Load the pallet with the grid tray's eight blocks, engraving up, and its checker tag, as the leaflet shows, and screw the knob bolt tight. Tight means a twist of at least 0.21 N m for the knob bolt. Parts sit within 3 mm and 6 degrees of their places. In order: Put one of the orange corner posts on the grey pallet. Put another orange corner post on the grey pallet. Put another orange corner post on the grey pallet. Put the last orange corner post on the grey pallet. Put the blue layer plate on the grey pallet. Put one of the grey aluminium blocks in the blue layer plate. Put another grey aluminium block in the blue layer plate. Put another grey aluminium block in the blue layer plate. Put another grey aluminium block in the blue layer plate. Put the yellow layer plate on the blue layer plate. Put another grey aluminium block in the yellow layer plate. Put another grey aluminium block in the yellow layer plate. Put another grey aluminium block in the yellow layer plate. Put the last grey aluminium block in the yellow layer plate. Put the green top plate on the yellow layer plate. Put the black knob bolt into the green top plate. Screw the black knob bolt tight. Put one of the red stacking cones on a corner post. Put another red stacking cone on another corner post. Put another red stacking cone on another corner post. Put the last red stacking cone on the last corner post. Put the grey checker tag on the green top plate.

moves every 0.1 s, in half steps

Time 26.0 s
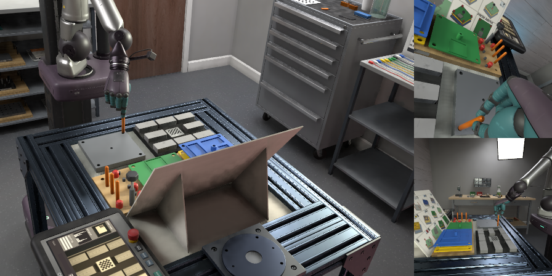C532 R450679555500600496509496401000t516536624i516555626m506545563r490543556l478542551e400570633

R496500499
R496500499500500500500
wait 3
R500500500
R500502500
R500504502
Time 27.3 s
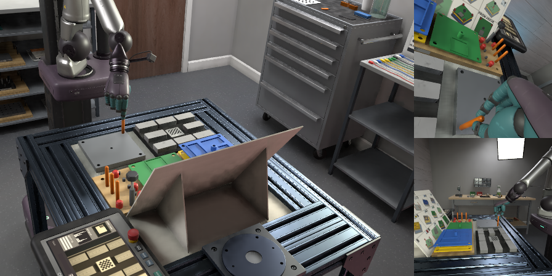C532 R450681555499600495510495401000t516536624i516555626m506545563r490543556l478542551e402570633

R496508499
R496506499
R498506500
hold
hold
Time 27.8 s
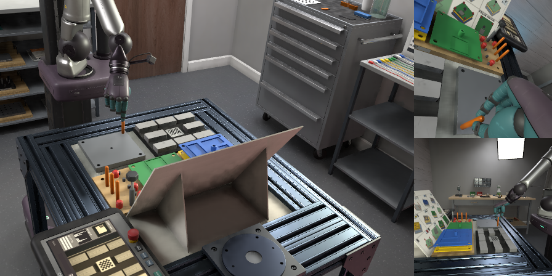C532 R450683555499600495509495401000t516536624i516555626m506545563r490543556l478542551e404570633

hold
R498500502
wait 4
R498500500
R498502500
R498504500
R498506502
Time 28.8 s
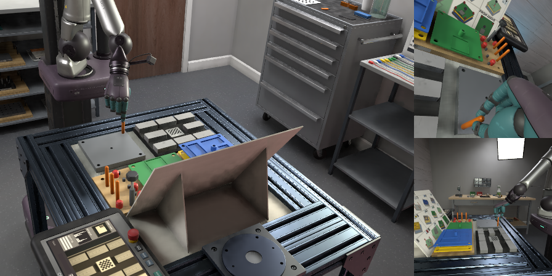C532 R450683555500600495509495401000t516536624i516555626m506545563r490543556l478542551e404571633

R498506502
R498506502
R498508500
R496508499
R498510500
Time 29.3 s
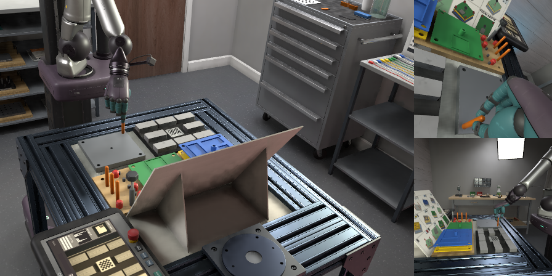C532 R450684555500600495510495401000t515536624i516555626m506545563r490543556l478542551e405571633

hold
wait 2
Rt504520492i503480491
R500510502t505526489i505474488
Rt505527488i504473486
R500512502i503472486
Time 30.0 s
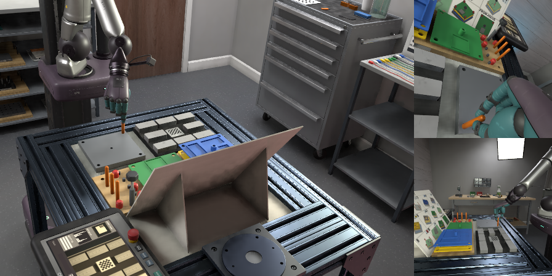C532 R450684555500600495509495401000t515537624i517555626m506545563r490543556l478542551e406571632

R500514502
Ri505473486
R498516502
hold
Rt503526489i505472486
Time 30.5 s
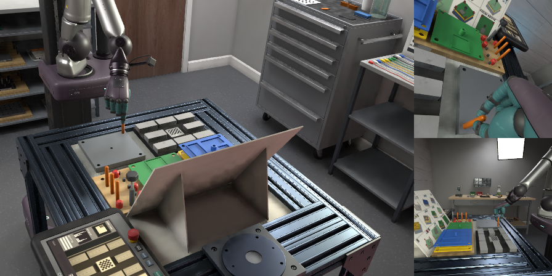C532 R450685555500600495509495401000t515537623i516555626m506545563r490543556l478542551e406571632

R498516502
hold
hold
hold
R498514502t503523491i504475488
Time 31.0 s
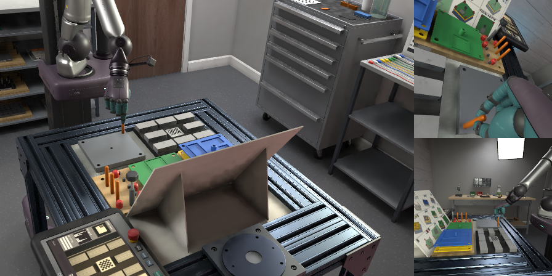C532 R450685555500600495509495401000t514537623i517555626m506545563r490543556l478542551e406571632

R498512502t503521492i504477489
R498510502t503520492i503478490
R496508501t503519493i503479491
R496504499t503518493i503480491
R498502500t503517494i502480492
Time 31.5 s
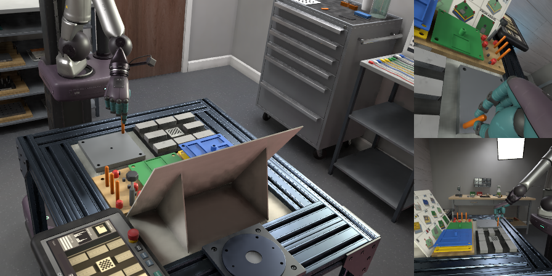C532 R450685555500600495509495401000t514538623i521554626m506545563r490543556l478542551e406571632

R498498498i499481492
R494496497t505516495i499483492
Rt508516495
R492496499i503483493
Ri502484493
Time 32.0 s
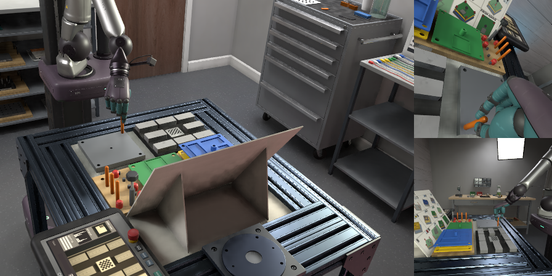C532 R450684555500600495510495401000t512537624i517553625m506545563r490543556l478542551e405571632

R496498499
hold
hold
R496500499t504509497i501492497
R496502497t499500500i500500501
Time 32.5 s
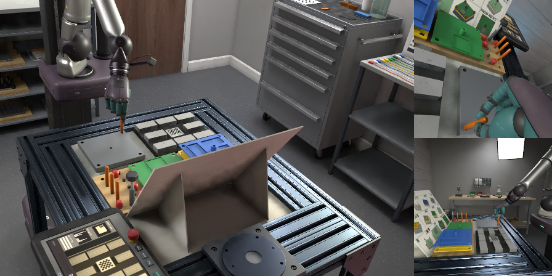C532 R450684555499600495510495401000t511536624i516554625m506545563r490543556l478542551e405571632

Rt500498500i500502500
Rt500496500i499504499
Rt502490500i499512499m500499503r500499502l500499501
Rt503489500i498517498m500499506r500497503l501497503
Rt503493500i499513499m500499504r500499505l501498506
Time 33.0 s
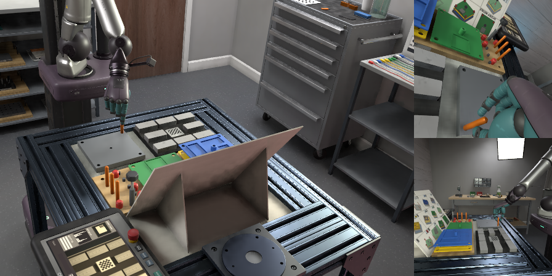C532 R450685554499600495509495401012t512527624i515564625m506544566r490542557l478541552e406571632

Rt502499500i500504500m500498505r500499503l501499504
Ri500498500m500498504r500500502l500500503
Rr500501504l500500502
Ri500498500m500500502r500501504
Rm500501502l500500502
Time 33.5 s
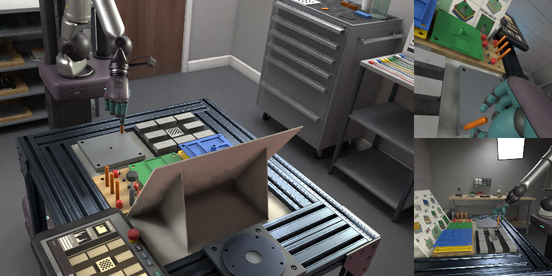C532 R450685555499600495509495401014t514526624i515568625m506542571r490542563l478540557e406571632

Rr500500502l500500502
R498496502r500499501
R498492502m500501501
R498482502m500501501l501499501
R498472502r500499501
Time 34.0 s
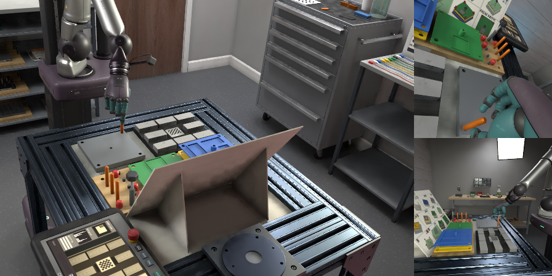C532 R450683555500600495510495401015t514526624i515568625m507543573r490541565l479539560e405571633

R496464501m500501501
R498460498
R498462486500504500500
R500466472500506500500
R499476451502512500500
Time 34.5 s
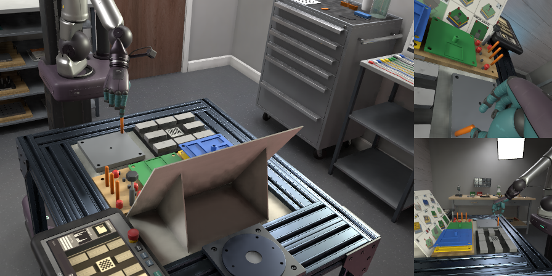C532 R450676552499600495508495400015t514526624i515567625m507544574r490540566l479539560e399570633

R497482433502516500500
R498490415502520498500
R500494403502522498500
R499498397500524498500
R497500395500524500500
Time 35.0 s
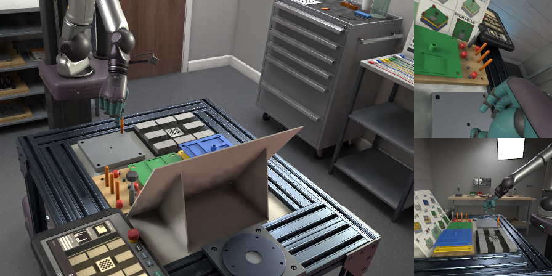C532 R450674535499600497493497400015t514526624i515567625m507544574r490540566l479539560e412572628

R497502395500524500500
R499500395502524498500
R499500395502524498500
R497498396502526498500
R495498394500526498500
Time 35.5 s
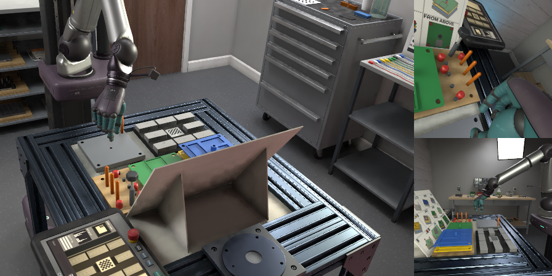C532 R450675513499600499476499403015t514526624i515567625m507544574r490540566l479539560e425578615

R495498394500524498500
R495498396500522498500
R495500404500520498500
R497502419500516500500
R499506433500510500500
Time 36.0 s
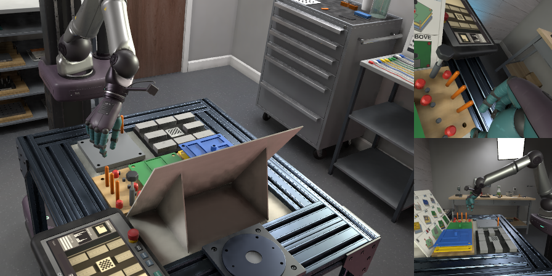C532 R449675494500600500462500407015t514526624i515567625m507544574r490540566l479539560e432587600

R499508447500506500500
R500508460
R498506471
R499504482
hold
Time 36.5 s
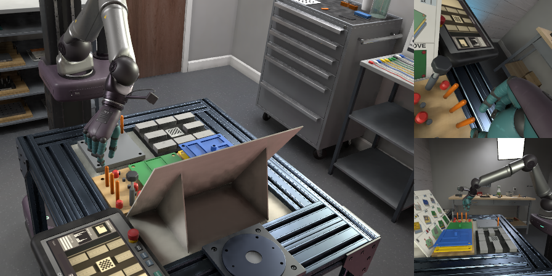C532 R450676487500600500461500408015t514526624i515567625m507544574r490540566l479539560e434592593

hold
hold
R498500500
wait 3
R498500502
R498502500
R498506500
R498512500
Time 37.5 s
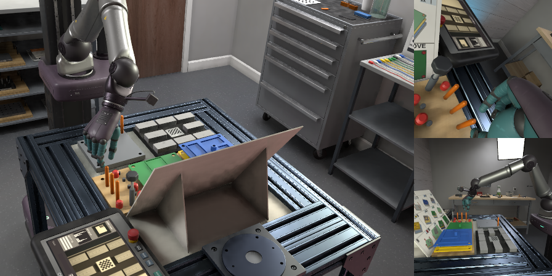C532 R450677486500600500461500408015t514526624i515567625m507544574r490540566l479539560e435593592

R496516499
R496520499
R496520501
R496522501
R498522502
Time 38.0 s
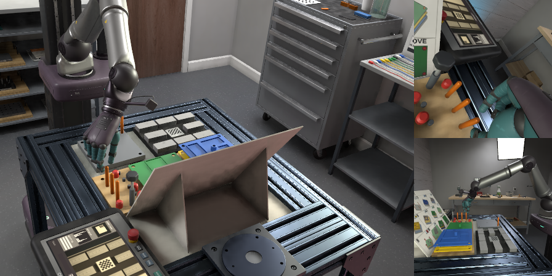C532 R449681486500600500461500408015t514526624i515567625m507544574r490540566l479539560e435594591

R498522502
R498518502
R498512502
hold
hold
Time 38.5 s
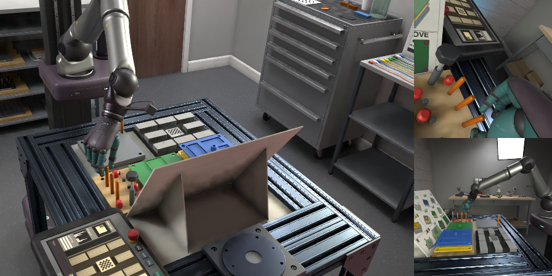C532 R449685486500600500461500408015t514526624i515567625m507544574r490540566l479539560e436596591

hold
Rt501504500i500496500
hold
Ri500496500
Rt500503500i500495500
Rt500503500
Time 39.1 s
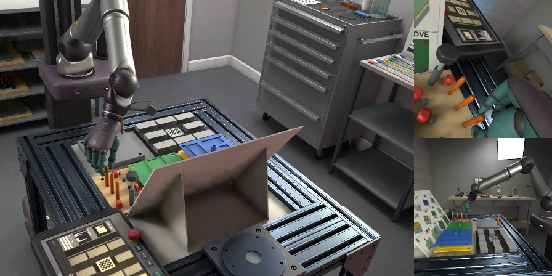C532 R449685486500600500461500408009t515530624i515563625m507544574r490540566l479539560e437596591

Rt500503500i501495500
Rt500503500i501495500
Rt500503500i501495500
Rt499503500i500495500
Rt499504500i500495500
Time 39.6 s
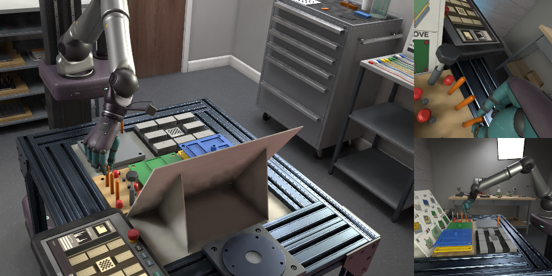C532 R449685486500600500461500408002t515534624i516557626m507544574r490540566l479539560e437596591

Rt500503499i500496498
Rt502510497i502490496m500500497r500500497l500500498
Rt502516494i503484493l501500497
Rt502516494m500500497r500500497
Rt502517494i503484493m500500497r500500497l501500497
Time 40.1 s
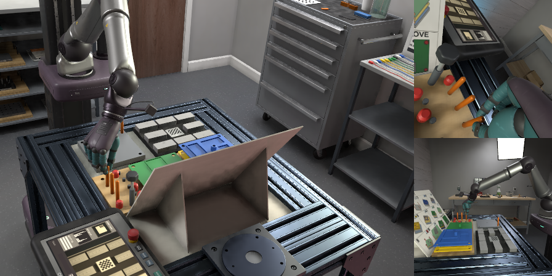C532 R449685486500600500461500408000t515535624i516555625m507544571r490540563l479539557e437596591

Rm500500497r500500497
Rt502516495m500500497l500500497
Rm500500497r500500497
hold
Rm500500497r500501497l500501498
hold
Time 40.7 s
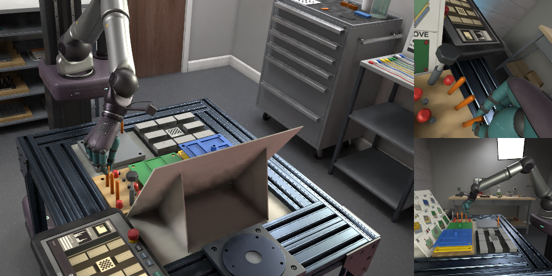C532 R449685486500600500461500408000t515536624i518555625m507544566r490540558l479539553e437596591

Rm500500497r500501498
R498496502
R500494502m500501498r500501499l500501499
R500488502
R498484502
R498478502t503516494r499501499l500501499
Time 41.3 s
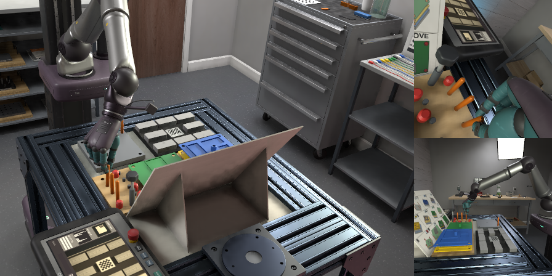C532 R450683486500600500461500408000t515536624i518555625m507545563r490542557l479541552e436595591

R498472502
R498468502
R499464504
R501464510500496500500
R505466519500492500500
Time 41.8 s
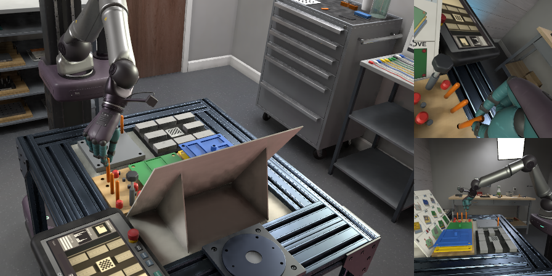C532 R450677487500600500461500408000t516536624i518555625m507545563r490542556l478542551e435593593

R513474534500486500500
R521482549500480500500
R529490565500474500500
R532496575500472500500
R533498581500468500500
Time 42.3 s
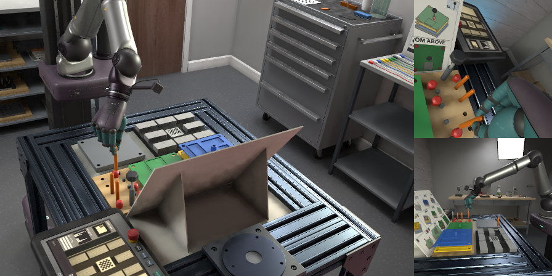C532 R454674496500600500474499403000t516536624i518555625m507545563r490542556l478542551e431587601

R535496584500468498500
R534496586500468498500
R532496587502468500500
R531500583502468500500
R528502575502470500500
